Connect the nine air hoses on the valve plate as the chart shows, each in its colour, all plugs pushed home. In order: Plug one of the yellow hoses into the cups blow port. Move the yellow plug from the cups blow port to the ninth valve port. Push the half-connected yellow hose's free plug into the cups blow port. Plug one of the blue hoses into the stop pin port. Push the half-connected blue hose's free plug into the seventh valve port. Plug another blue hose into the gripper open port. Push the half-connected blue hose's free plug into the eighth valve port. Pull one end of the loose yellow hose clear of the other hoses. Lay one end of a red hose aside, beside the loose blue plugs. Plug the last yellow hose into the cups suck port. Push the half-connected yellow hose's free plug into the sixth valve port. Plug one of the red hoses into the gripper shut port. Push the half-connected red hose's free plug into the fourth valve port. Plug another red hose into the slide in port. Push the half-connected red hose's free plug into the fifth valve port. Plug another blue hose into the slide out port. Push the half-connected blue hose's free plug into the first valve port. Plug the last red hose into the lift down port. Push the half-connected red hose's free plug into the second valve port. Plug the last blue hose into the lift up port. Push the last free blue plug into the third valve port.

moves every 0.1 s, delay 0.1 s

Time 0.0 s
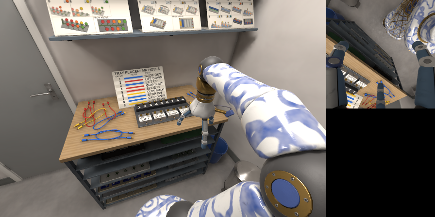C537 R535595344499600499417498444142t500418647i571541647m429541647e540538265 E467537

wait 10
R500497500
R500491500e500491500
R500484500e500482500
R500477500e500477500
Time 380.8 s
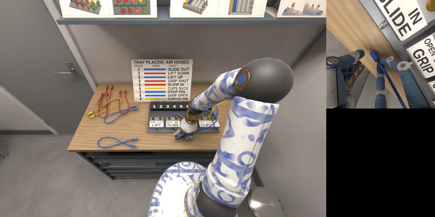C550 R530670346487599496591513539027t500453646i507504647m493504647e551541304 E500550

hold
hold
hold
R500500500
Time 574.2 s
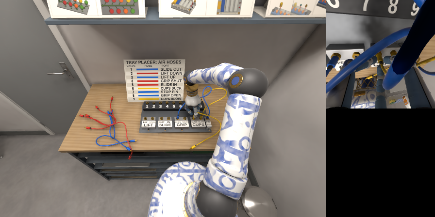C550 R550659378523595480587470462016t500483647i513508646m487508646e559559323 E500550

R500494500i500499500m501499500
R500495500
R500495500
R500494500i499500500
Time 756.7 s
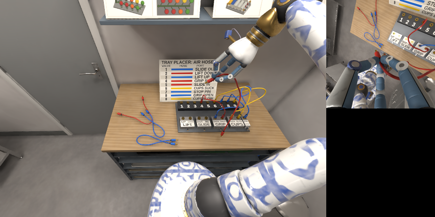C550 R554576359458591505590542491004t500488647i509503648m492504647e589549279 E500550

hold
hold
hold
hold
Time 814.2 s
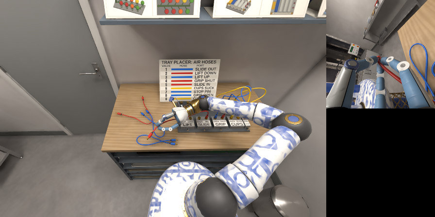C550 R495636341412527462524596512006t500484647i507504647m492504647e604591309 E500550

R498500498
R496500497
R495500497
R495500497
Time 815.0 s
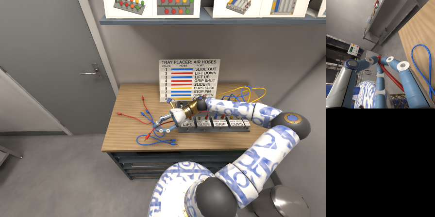C550 R492637339411528463524596513006t500484647i507504647m492504647e604591309 E500550

R495499497
R495500497
R495500497
R495500497
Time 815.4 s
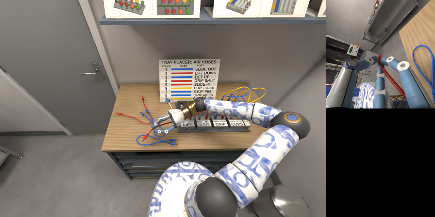C550 R490637338411528463524596513006t500484647i507504647m492504647e603591310 E500550

R495500497
R495500497
R495499497
R495499497
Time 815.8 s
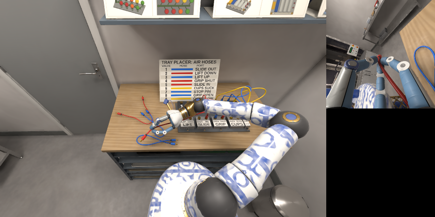C550 R488637336411528463524596513006t500484647i507504647m492504647e603591311 E500550

R495500497
R495500497
R494500497
R494500497
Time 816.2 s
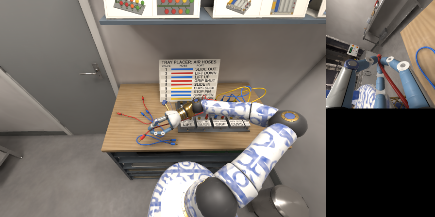C550 R486637335411528463524596513006t500484647i507504647m493504647e602590312 E500550

R494500498
R494499498e500504502
R494499497e500504502
R495500497
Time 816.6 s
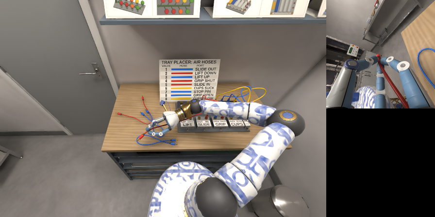C550 R483636334411528463524596513006t500484647i507504647m493504647e601592312 E500550

R495500498
R496500499
hold
hold
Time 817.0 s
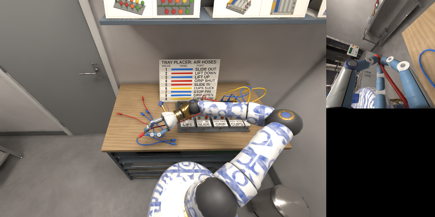C550 R482637334411528463524596513006t500484647i507504647m493504647e601592313 E500550

hold
R500500499
R498500498
R496500498
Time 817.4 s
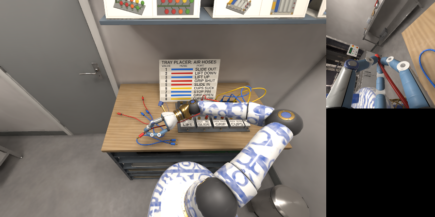C550 R481637333411528463524596513006t500484647i507504647m493504647e601592313 E500550

R494500498499499500500
R494500497
R495500497
R495500497
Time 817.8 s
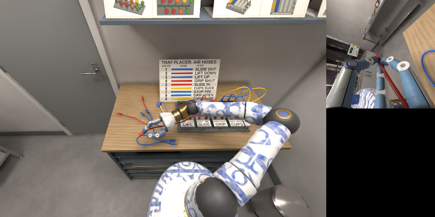C550 R479637332412527462524596512006t500484647i507504647m493504647e600592315 E500550

R494500497m501500499
R493500497t500501500m502500499
Ri499499499
R498500499t500502500m502499499
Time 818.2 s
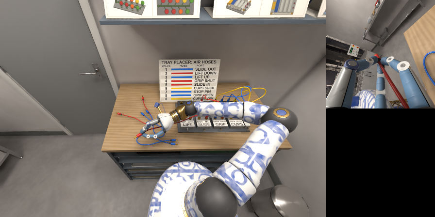C550 R477637331412527462524596512006t500485647i507505647m493505646e599592316 E500550

Ri498498499m502498499
hold
Rt500504500i498497499m502497500
R500499499t500507500i497497499m501496500
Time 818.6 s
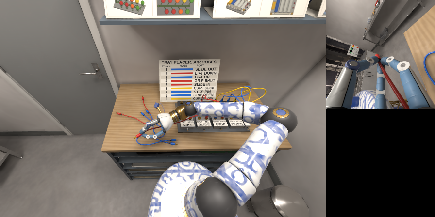C550 R477637331412527462524596512005t500486647i507504647m493505647e599592316 E500550

Rt500506500i497496499
Rt500508499i496496498m501495499
Rt500508497i496494497m502494497
Rt500507496i497494497m500494498
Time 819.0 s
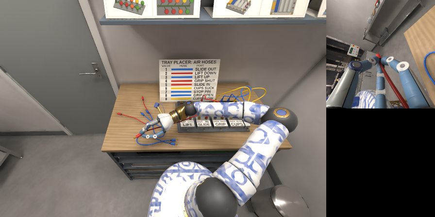C550 R477637331412527462524596512004t500489649i507505648m492505648e599592316 E500550

Rt500502497i498494497m499495498
hold
hold
Rt500502499i500499499m503502499
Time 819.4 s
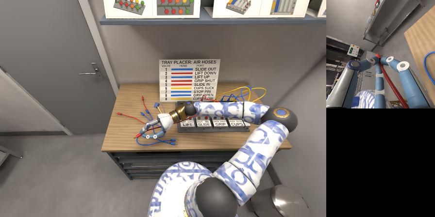C550 R477637331412527462524596512005t500487647i507504647m490502647e599592316 E500550

Rt500503498i499499499m506504499
Rt500505498m507505499
Rt500505497i497497498m508504498
Rt500506498i496495498m507500498
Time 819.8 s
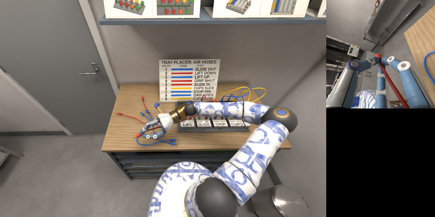C550 R477637331412527462524596512005t500488646i508506647m495508647e599592316 E500550

Ri495494497m505496497
R499500500
hold
hold
R514492508502501493500
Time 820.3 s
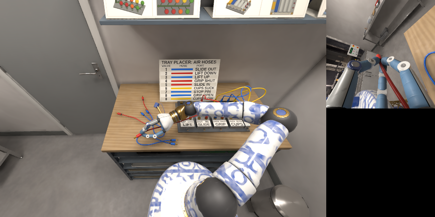C550 R477637331412527462524596512004t500489647i508505647m497508646e599592316 E500550

R530485517505503486500
R537482521507504484500
R537483523506504484500t500499500i499498499m495494500e493454471
R536483524506504483500i498497499m494495500e489458473
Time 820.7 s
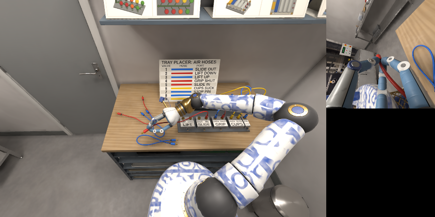C550 R489631339417545469542589517004t500488647i508505647m497508646e597572305 E500550

R535483523506505483500i497496498m493495500e485461475
R533484524505506482500t500502499i495496498m494495500e481463478
R530485526503507482500t500504498i494495497m497496500
R527488529502508483500t500506497i493495496m502500500
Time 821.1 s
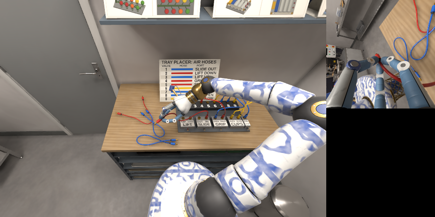C550 R504625349429567479564574519006t500486647i508504647m489502646e590556296 E500550

R525491531502510483500
R524492531502511483500
R522490531501512484500t500501500i500499499m506503499
R522489531502513484500t500502500m508503498
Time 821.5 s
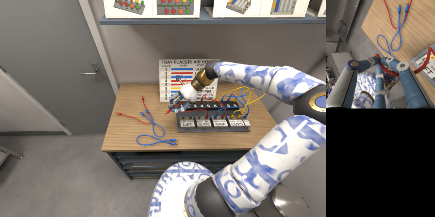C550 R515621362444582490582557510005t500487647i507504647m490503647e579548295 E500550

R523489530502513484500t500503500m510503498e479488502
R524490531502514485500t500504500i498497498
R526492532502515486500t500504499i496496497m506498498
R529495532501515487500i494495496m503493497
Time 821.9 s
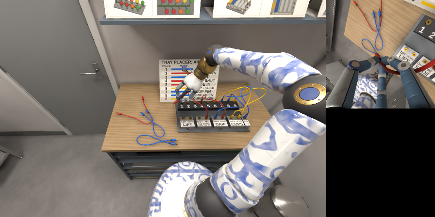C550 R526617375461592500592538494005t500488648i510505648m496508647e571544297 E500550

R532497531499516488500
R534500530498516490500
R535502530498516491500
R534504529499516491500e499513520
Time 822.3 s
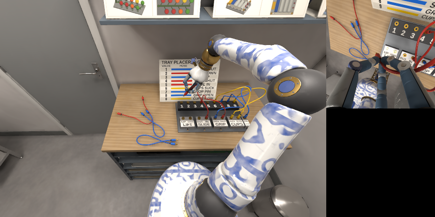C550 R540616387476597505593524472004t500488648i509504647m496507647e568547304 E500550

R532505528499516491500
R528504523499514493500
R521501517500510495500
R512500508
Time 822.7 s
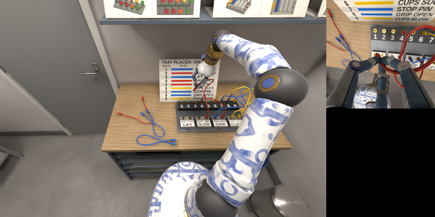C550 R553617397487599506587514453004t500488648i509504647m496507647e568552312 E500550

R504500502501502498500
hold
hold
hold
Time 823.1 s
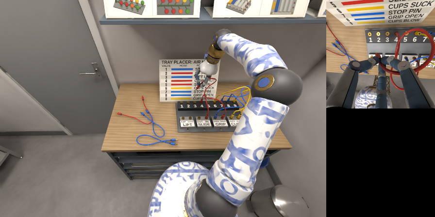C550 R555617399490599507586513450004t500488648i509504647m496507647e567552312 E500550

R501486497504502505500
R502472494507504510500
R504464491509505513500
R505464492509505514500e513488472
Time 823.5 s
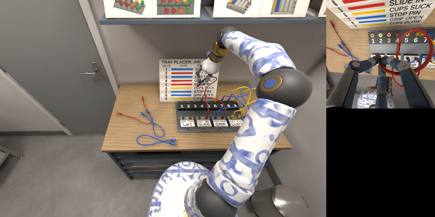C550 R555610397481597515582524448004t500488648i509504647m496507647e570547304 E500550

R506465493509505514500e513490472
R506465494510505513500e510491472
R505467495511505513500
R505470497511506513500
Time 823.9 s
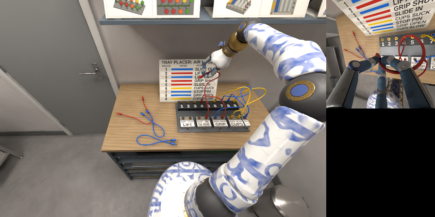C550 R557595395466589530572546448004t500488648i509504647m496507647e574543292 E500550

R505473497510506513500
R505473496510506513500
R505473495510506513500
R505473495510506512500
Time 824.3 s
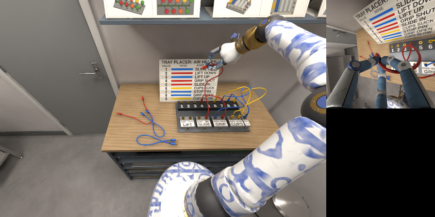C550 R559583393454575547557566450004t500488648i509504647m496507647e575540282 E500550

R504478496509505510500
R502485498506503507500
R500492499503501504500
hold
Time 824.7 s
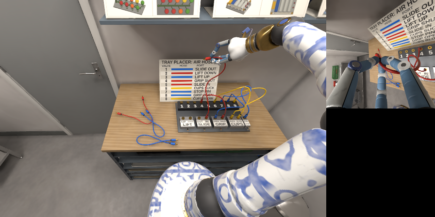C550 R560575392449564557545577455004t500488648i509504647m496507647e575539276 E500550

hold
hold
R505509513499502500500
R510517527499503500500e514513523
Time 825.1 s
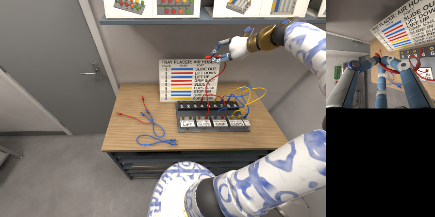C550 R561576394449563558544577455004t500488648i509504647m496507647e577540278 E500550

R512520534499504499500e515516529
R512519534499504499500
R511520530499504498500
R512523529498504498500
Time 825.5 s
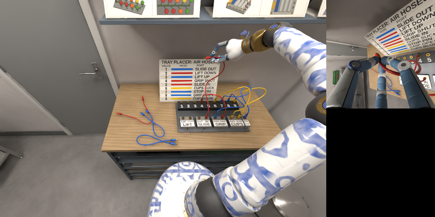C550 R566584407452565559542576451004t500488648i509504647m496507647e582547290 E500550

R514526527498504498500
R514528525498504497500
R514529522498504497500
R512530520497503497500
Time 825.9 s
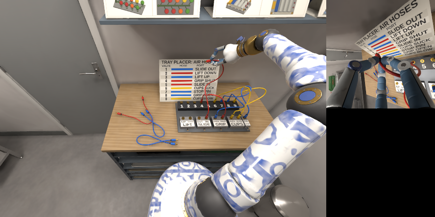C550 R571596418456568559542573446004t500488648i509504647m496506647e584554301 E500550

R511533518496503496500
R510535515494503495500
R510536507491502493500
R510537501489501491500e495512518
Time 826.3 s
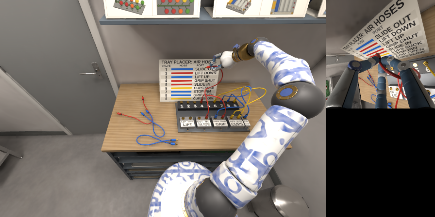C550 R576611423463576553545565439004t500488648i509504647m496506647e583560310 E500550

R509536496488501490500
R508535494487501490500
R505529494489500492500
R504521496492500494500
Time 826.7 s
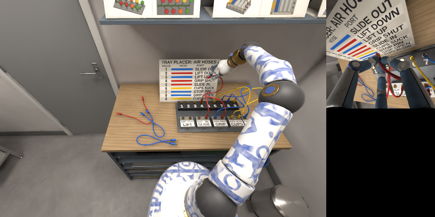C550 R580625421473588539552547429004t500488648i509504647m495506647e580564316 E500550

R503511497495500496500
hold
hold
hold
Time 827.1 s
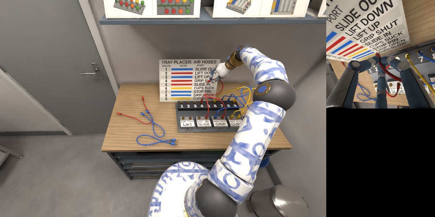C550 R580628420476591535553542427004t500488648i509504647m495506647e578565318 E500550

hold
hold
R499507498494500494500
R499514496487501487500
R497516496484501484500
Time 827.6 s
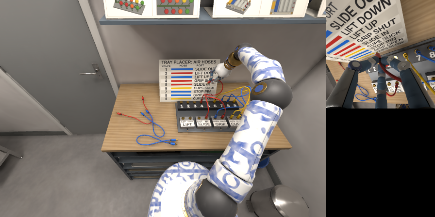C550 R580631420484595527556531424004t500488648i509504647m495506647e574567322 E500550

R499515496484501483500
R500515495484501483500
R499518495484501483500
R498523491485500484500
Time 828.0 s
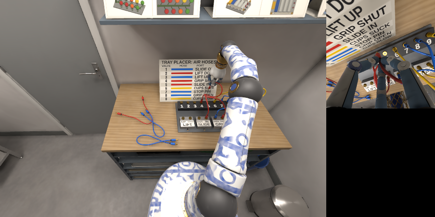C550 R581638417507600505559500419004t500488648i509504647m495506647e563574332 E500550

R498526487486500486500
R499523484491500491500
R500518485496500496500
R500510489
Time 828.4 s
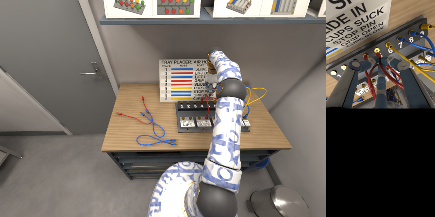C550 R581647411521598492558482420004t500488648i509504647m495506647e559576335 E500550

hold
hold
hold
R499509501
